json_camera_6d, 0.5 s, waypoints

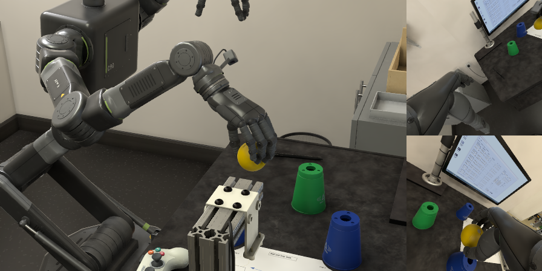R 99 33 1240, 16 93 34, 78 9 -62, 54, tips 15 11 124, 21 80 125, 4 81 125, -12 74 122, -27 76 109. L 43 -309 1588, 2 89 45, -93 -15 35, 96, tips 15 12 123, 21 -106 124, 4 -106 125, -13 -107 122, -28 -104 102. Camera 767, -2 -89 -45
{"right": {"position": [0.099, 0.033, 1.240], "rotation": [0.606, -0.367, 0.706, 0.779, 0.094, -0.620], "gripper": 0.054, "thumb": [0.015, 0.011, 0.124], "index": [0.021, 0.080, 0.125], "middle": [0.004, 0.081, 0.125], "ring": [-0.012, 0.074, 0.122], "little": [-0.027, 0.076, 0.109]}, "left": {"position": [0.043, -0.309, 1.588], "rotation": [-0.376, 0.426, -0.823, -0.926, -0.150, 0.345], "gripper": 0.096, "thumb": [0.015, 0.012, 0.123], "index": [0.021, -0.106, 0.124], "middle": [0.004, -0.106, 0.125], "ring": [-0.013, -0.107, 0.122], "little": [-0.028, -0.104, 0.102]}}

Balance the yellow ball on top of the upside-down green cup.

{"right": {"position": [0.206, 0.004, 1.296], "rotation": [0.606, -0.366, 0.706, 0.779, 0.093, -0.621], "gripper": 0.040, "thumb": [0.015, 0.021, 0.123], "index": [0.020, 0.076, 0.125], "middle": [0.005, 0.076, 0.124], "ring": [-0.012, 0.074, 0.122], "little": [-0.027, 0.076, 0.109]}, "left": {"position": [0.043, -0.309, 1.589], "rotation": [-0.376, 0.424, -0.824, -0.926, -0.149, 0.346], "gripper": 0.096, "thumb": [0.015, 0.012, 0.123], "index": [0.021, -0.106, 0.124], "middle": [0.004, -0.106, 0.125], "ring": [-0.013, -0.107, 0.122], "little": [-0.028, -0.104, 0.102]}}
